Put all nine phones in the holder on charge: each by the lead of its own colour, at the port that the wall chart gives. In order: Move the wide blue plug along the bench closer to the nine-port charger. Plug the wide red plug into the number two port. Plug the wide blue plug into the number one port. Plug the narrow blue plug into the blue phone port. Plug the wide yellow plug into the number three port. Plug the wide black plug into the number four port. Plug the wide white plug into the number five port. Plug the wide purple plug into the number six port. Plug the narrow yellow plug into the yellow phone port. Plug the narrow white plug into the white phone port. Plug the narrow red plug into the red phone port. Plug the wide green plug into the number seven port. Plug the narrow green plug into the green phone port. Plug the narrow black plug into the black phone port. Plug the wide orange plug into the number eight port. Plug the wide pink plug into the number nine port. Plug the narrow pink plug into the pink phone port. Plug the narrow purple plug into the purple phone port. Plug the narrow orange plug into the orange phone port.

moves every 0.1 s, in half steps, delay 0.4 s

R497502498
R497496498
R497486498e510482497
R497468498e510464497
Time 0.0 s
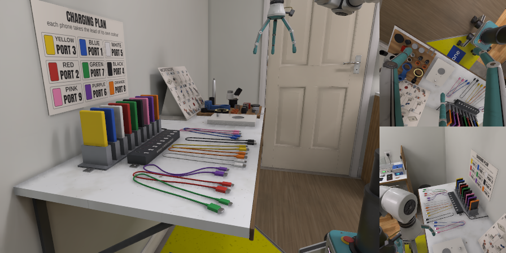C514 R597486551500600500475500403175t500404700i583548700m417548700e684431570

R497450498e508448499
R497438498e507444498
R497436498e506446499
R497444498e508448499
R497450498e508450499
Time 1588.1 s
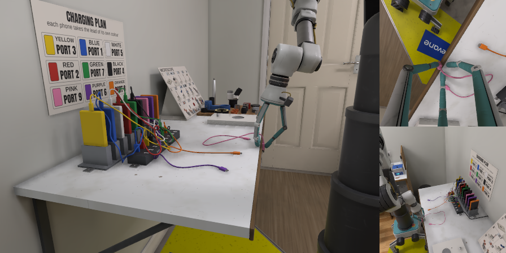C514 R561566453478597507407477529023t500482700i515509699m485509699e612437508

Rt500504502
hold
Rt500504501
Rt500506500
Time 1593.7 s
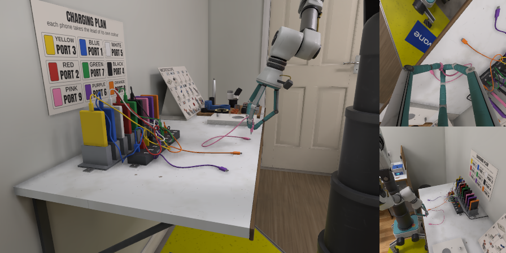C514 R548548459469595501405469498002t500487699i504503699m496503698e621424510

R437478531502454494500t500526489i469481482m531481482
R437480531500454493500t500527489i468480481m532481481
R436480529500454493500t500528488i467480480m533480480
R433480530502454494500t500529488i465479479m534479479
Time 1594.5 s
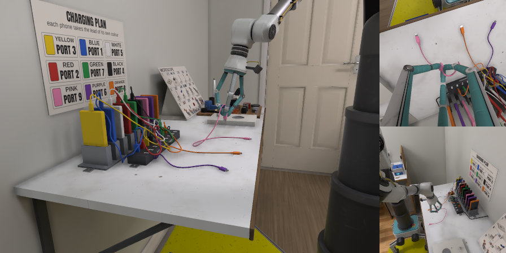C514 R526540469479597487418476448001t500488698i503503699m497503698e610419512

R410504527502458494500t500533484i460476473m540476473
R408510526502462494500t500534484i459475472m541475473e384504481
R408514523501464496500t500535483i458474471m542475471e384506475
R409516525501466496500t500536483i457474470m543474470e386508469
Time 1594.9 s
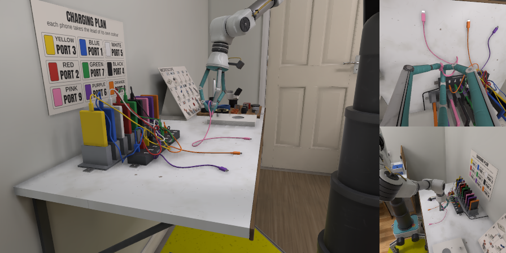C514 R514539473486598483432478430001t500488698i503503699m497503698e597419511

R412520521502468497500t500536482i456473469m544473469
R411522519502468497500t500537482i455473468
R423524510502474497500
R440524500501480498500m544473468
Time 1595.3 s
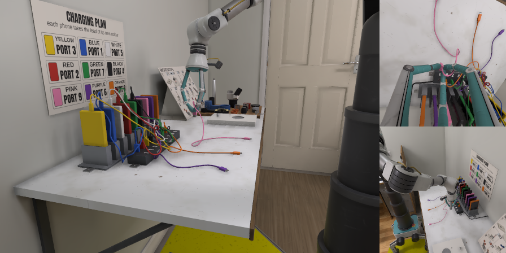C514 R499540478494598481449480416001t500489698i503503698m497503698e578420508

R460526493501488498500
R471526488500492500500
R476526485502494501500
R476528482502494501500
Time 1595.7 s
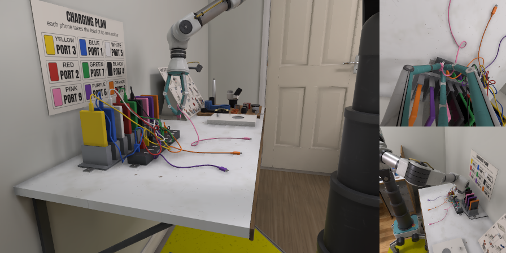C514 R483545481500598481466482408001t500489698i503503698m497503698e562424501

R482524487
R489514492
hold
R503502500
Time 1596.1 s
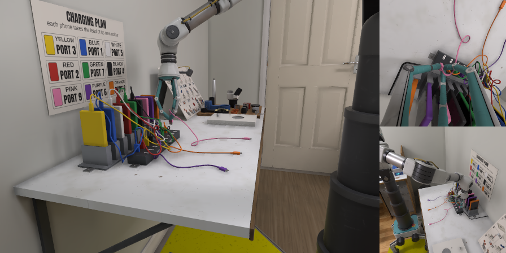C514 R478549479501598481470482406001t500489698i503503698m497503698e556428497

hold
hold
hold
hold
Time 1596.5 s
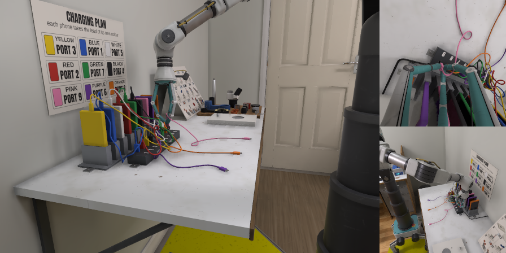C514 R476551478501598481471482406001t500489698i503503698m497503698e554429496

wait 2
R504506501499500502500
R506510499499502502500
R507516500499504504500
R506514499e498504496
R504512501e495502494
hold
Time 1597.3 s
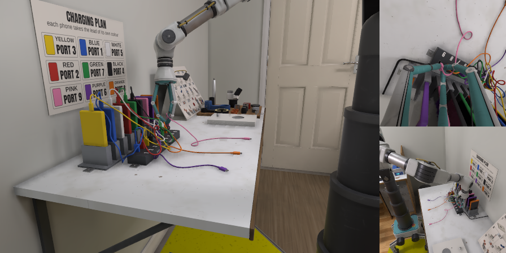C514 R476551478501598481471482406001t500489698i503503698m497503698e555430496

hold
hold
hold
hold
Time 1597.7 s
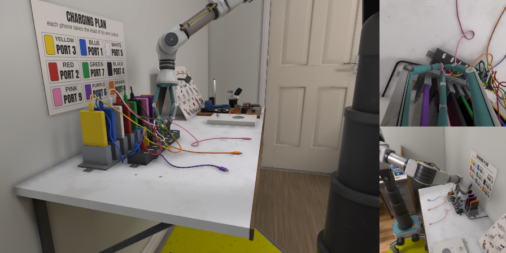C514 R477554478499598481469481407001t500489698i503503698m497503698e555430496

hold
R501502498
hold
hold
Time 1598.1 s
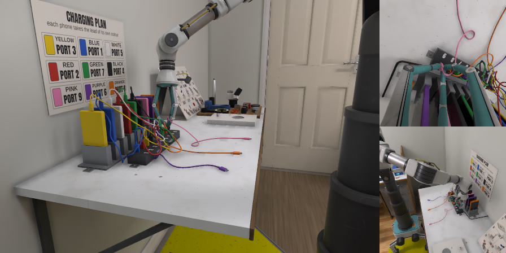C514 R477554478499598481469481407001t500489698i503503698m497503698e555430496

R500500500
R500498500
hold
hold
hold
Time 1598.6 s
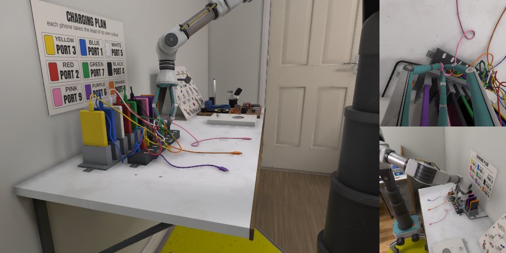C514 R477554478499598481469482407001t500489698i503503698m497503698e555430496

hold
R504502501
R504506501
R504508501
R503508500
hold
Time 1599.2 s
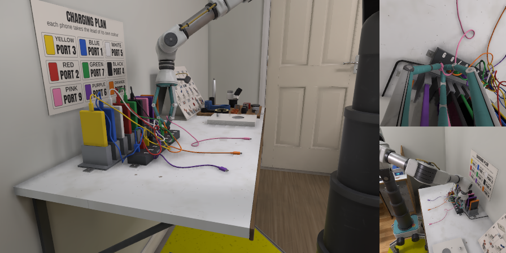C514 R476553478499598481469481407001t500489698i503503698m497503698e555430496

R503506500
hold
hold
R503508500498496499500
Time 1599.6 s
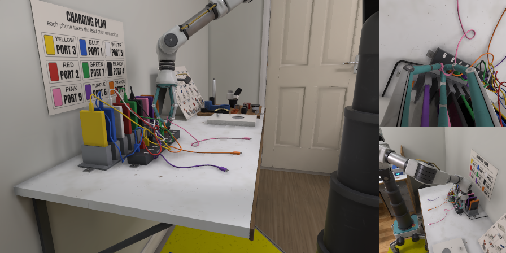C514 R476554478499598481469481407001t500489697i503503698m497503698e555430496

R503510500498492496500
R502512501498488496500
R503512502498490496500
R506512502497498500500
R509512502498508506500
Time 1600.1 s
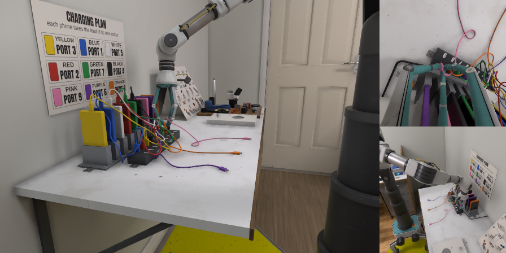C514 R476554478499598481470481406001t500489697i503503698m497503698e554431495

R510510500501516508500
R510510497506518509500
R508508496506516505500
R505508496506512499500
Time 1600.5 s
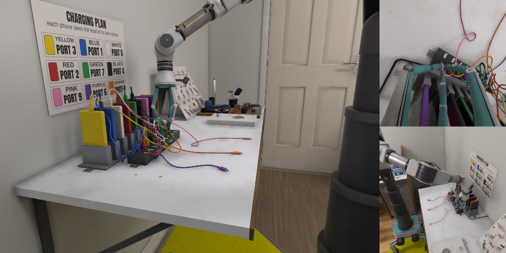C514 R476555478500598479473480406001t500490697i503504698m497504698e554432495

R503508500502502494500
R503508500499494494500
R504508501495490496500
R504508501496492499500
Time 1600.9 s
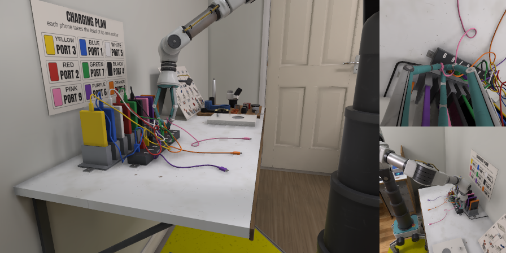C514 R477555478495598482466482408001t500489697i503504698m497504698e557430497

hold
hold
hold
R507512500500496497500
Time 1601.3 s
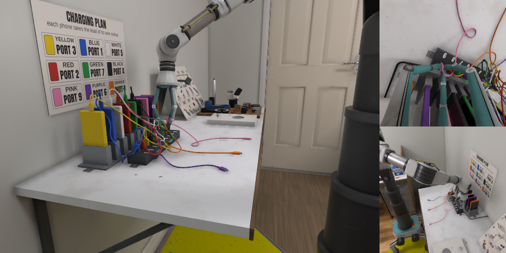C514 R476555478498598481468482407001t500490697i503504698m497504698e555431496

R507514500498492496500
R506516502496490495500
R505518504495492494500
R508518503496500499500
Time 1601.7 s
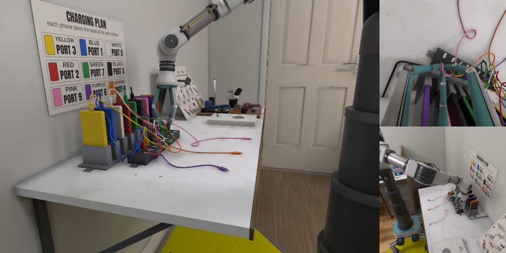C514 R476555478498598481469481407001t500490697i503504698m497504698e555431495

R509516502498506506500e503504502
R513516500503512510500
R512514497506514509500
R511514496508512503500
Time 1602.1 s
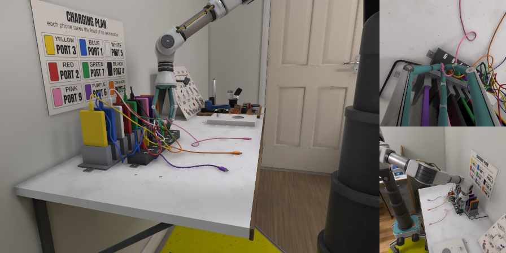C514 R476555478501598479473480406001t500490697i503504698m497504698e553433494

R506514495507508498500
R504514498502502494500
R503514500498496493500
R504514501496492495500
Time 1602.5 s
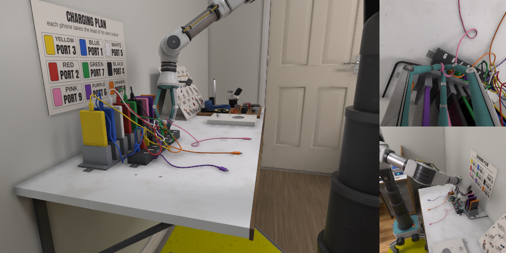C514 R477555478495598482467482407001t500490697i503504699m497505698e556430497

R506514502497494498500
R509514502497496500500
R509514502
hold
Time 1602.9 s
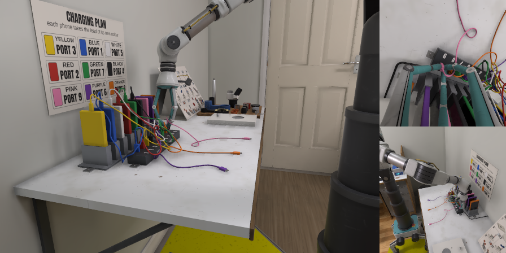C514 R476555478498598482468482407001t500490697i503504699m497505698e554431495

hold
R507516500500498497500
R507520500498496496500
R506522502496494495500
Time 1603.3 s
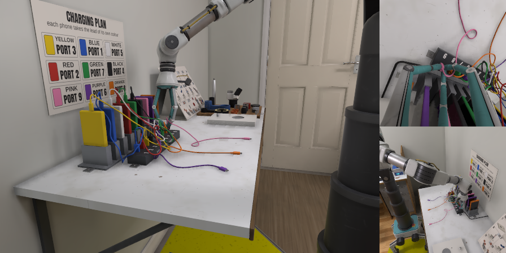C514 R477555478497598481469481407001t500490697i503504699m497505698e555431495

R506522502
R508518503497498500500
R509518502498504503500
R512516501501508506500
R511516498504510505500
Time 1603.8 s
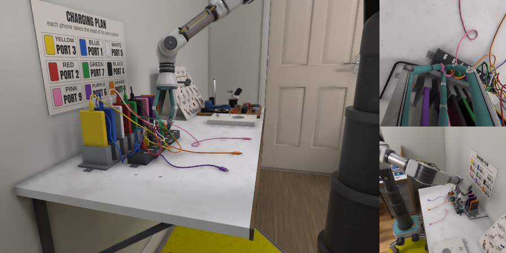C514 R477556478500598480471481406001t500490697i503504699m497505698e553432494

R510516497506508502500
R508516496507506498500
R507516498504500495500
R506516499499496494500
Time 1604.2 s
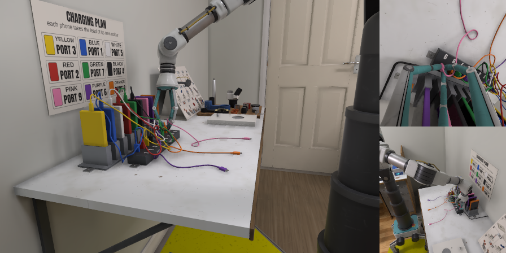C514 R477557478496598480469480407001t500491696i503504699m497505698e556432496

R507516500495494496500
hold
R507516500
hold
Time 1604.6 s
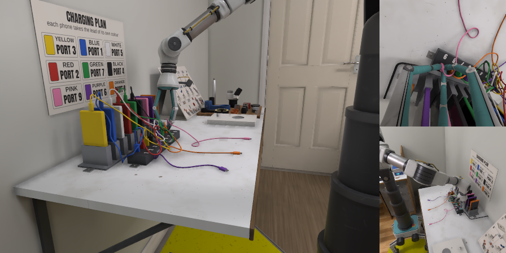C514 R477557478497598483468483407001t500491696i503504699m497505698e555432495

hold
R507520500
R507522500
hold
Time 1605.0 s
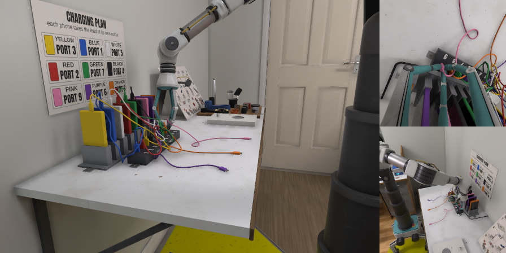C514 R477557478498598481469481407001t500491696i503504699m497505698e555432495

hold
R506516499e487504490
R506512499
R506508499
R504504498
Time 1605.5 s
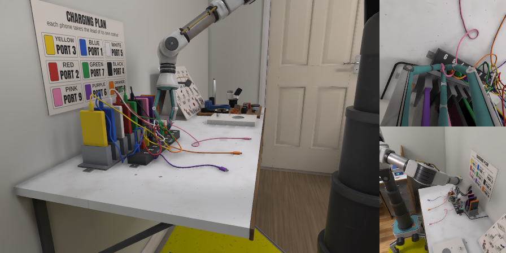C514 R477557478498598481469481407001t500491696i503505699m497505698e554432495

R503500500
R503496500
R503496500
R503496500
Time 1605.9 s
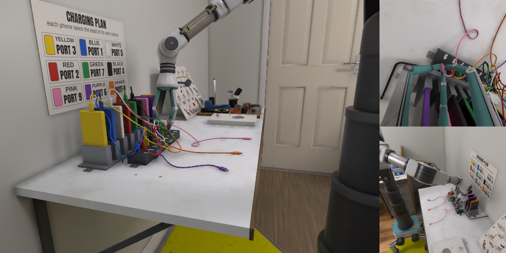C514 R477556478498598481469481407001t500491696i503504699m497505698e554431495

hold
hold
R503500500
R503502500
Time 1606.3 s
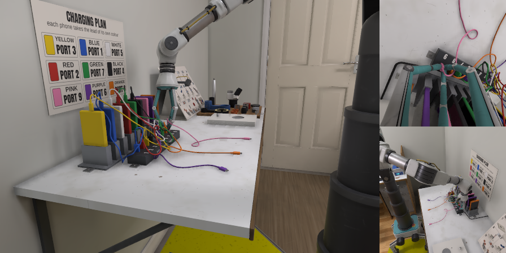C514 R477556478498598481469481407001t500490696i503504699m497505698e554431495

hold
hold
R501502498t500506496i482488489m516488490
Rt500487500i512505501m487504501
Rt500488499
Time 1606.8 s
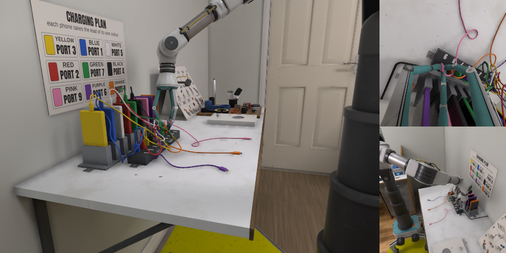C514 R477556478498598481469481407001t500490696i503504699m497505698e554431495

Rt500486500m489505502
Rt500498502m494503502
Rt500502503m499501501
Ri501500500
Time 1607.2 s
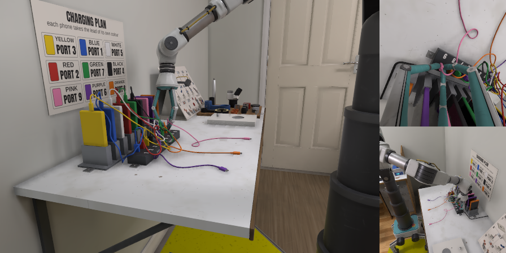C514 R476556478498598481469481407017t500480696i511507699m489507698e554431495

hold
Rt500500501
hold
hold
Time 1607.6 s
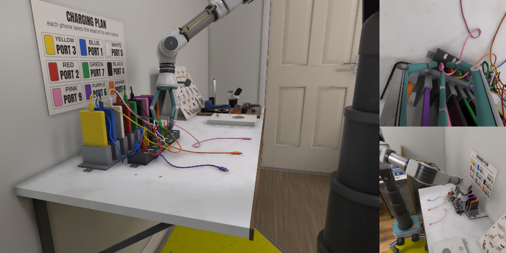C514 R477556478498598481469481407025t500478699i515509700m484509700e554431495

hold
R503488500
R504474501
R505460504
R510452507
R522446514501506498500
R538442523504514495500e526460525
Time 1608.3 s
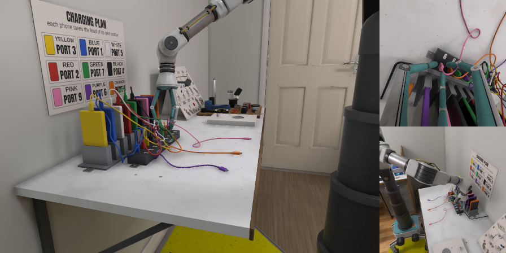C514 R477555478498598481469481407025t500478700i515509700m484509700e555430496

R552452524504526491500
R559468522507534488500
R561484518508540486500
R561490515509542484500
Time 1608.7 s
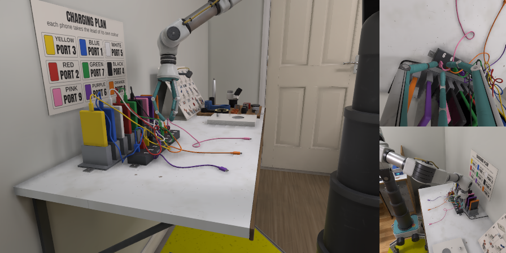C514 R481545481499598482464483408026t500478700i515509700m485509700e560425500

R559492514509542484500
R560494510509542484500
R562498507511542486500
R563502502511542486500e517492508
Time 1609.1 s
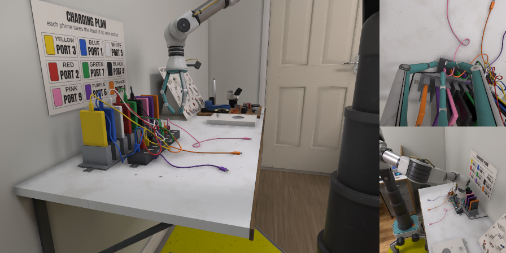C514 R490541484502599486445490417026t500478700i515509700m485509700e567420504

R564506498511542486500e515492506
R564510495508542486500e514494505
R564512491508544486500
R567516487509544484500
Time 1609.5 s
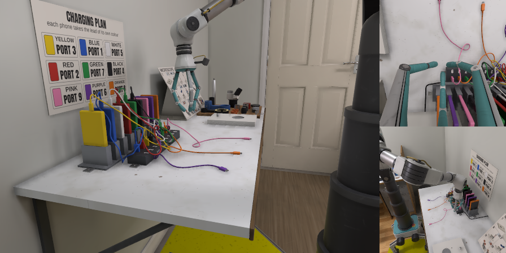C514 R502541486509599492424501435026t500478700i515509700m485509700e572418506

R568520483509542484500
R567522480509542484500
R568524479509542484500
R570524477511542486500
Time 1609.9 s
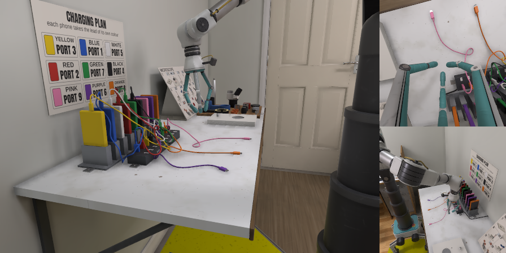C514 R512542485515599493411510455026t500478700i515509700m485509700e576418508

R571526475510542487500
R571526475510542487500e507510500
R571530478508542486500e507510500
R571534478508542486500e501514498
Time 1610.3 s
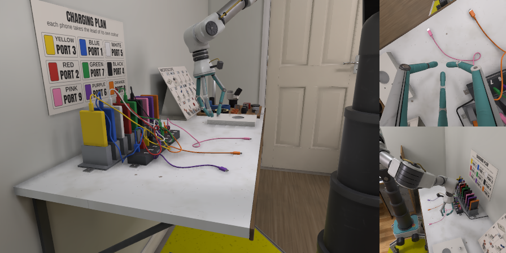C514 R523546481522597495404521479026t500478700i515509700m485509700e578419508

R570542480508538486500
R566548479508532489500e510532497
R560556480506526492500e509542494
R550558483504518495500e509540494
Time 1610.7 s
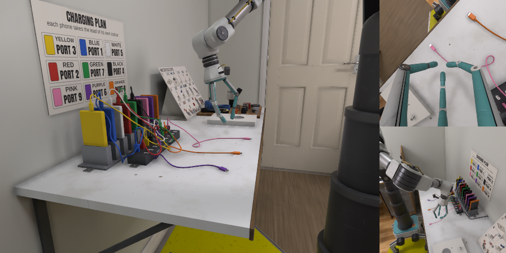C514 R537551477529595493405530508026t500478700i515509700m485509700e581421509

R533544490502510497500
R516524495501504498500
hold
hold
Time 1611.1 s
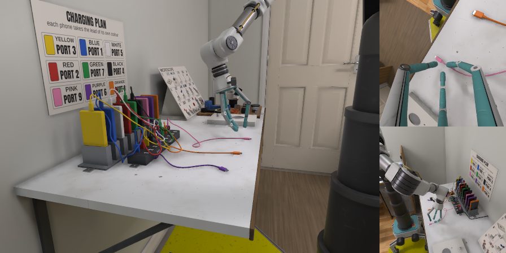C514 R546559474533594492409534522026t500478700i515509700m485509700e583427508

R503500500
Rt500505500i494497500m506496500
hold
Rt500503500
hold
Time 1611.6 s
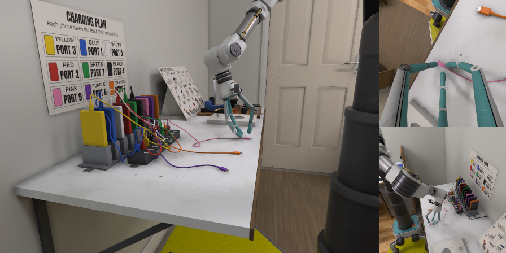C514 R548562473534594492409534524026t500478700i515509700m485509700e583429508

hold
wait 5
R502508501
R500514500
R500520500
